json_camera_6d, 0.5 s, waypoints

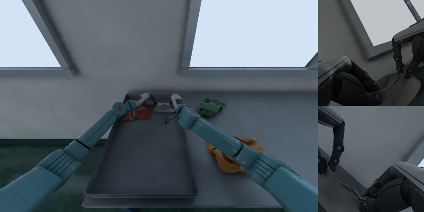R 78 -11 644, -12 19 97, -8 -98 18, 0, tips 15 35 126, 21 49 125, 2 48 126. L -26 -11 646, 63 32 71, -37 92 -8, 0, tips 16 -38 125, 22 -52 126, 7 -50 127. Base. Head 0 40. Camera 468, 0 -77 -64
{"right": {"position": [0.078, -0.011, 0.644], "rotation": [-0.990, 0.058, -0.130, -0.081, -0.980, 0.182], "gripper": 0.000, "thumb": [0.015, 0.035, 0.126], "index": [0.021, 0.049, 0.125], "middle": [0.002, 0.048, 0.126]}, "left": {"position": [-0.026, -0.011, 0.646], "rotation": [0.682, 0.216, -0.699, -0.374, 0.924, -0.080], "gripper": 0.000, "thumb": [0.016, -0.038, 0.125], "index": [0.022, -0.052, 0.126], "middle": [0.007, -0.050, 0.127]}, "base": [0.000, 0.000, 0.000], "head": [0.000, 0.699]}

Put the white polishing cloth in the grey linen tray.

{"right": {"position": [0.077, 0.024, 0.639], "rotation": [-0.995, 0.051, -0.087, -0.068, -0.978, 0.199], "gripper": 0.000, "thumb": [0.016, 0.055, 0.120], "index": [0.020, 0.038, 0.121], "middle": [0.005, 0.042, 0.123]}, "left": {"position": [-0.026, 0.025, 0.640], "rotation": [0.714, 0.226, -0.663, -0.350, 0.935, -0.058], "gripper": 0.001, "thumb": [0.019, -0.071, 0.111], "index": [0.019, -0.032, 0.116], "middle": [0.005, -0.037, 0.120]}, "base": [0.000, 0.000, 0.000], "head": [0.000, 0.699]}
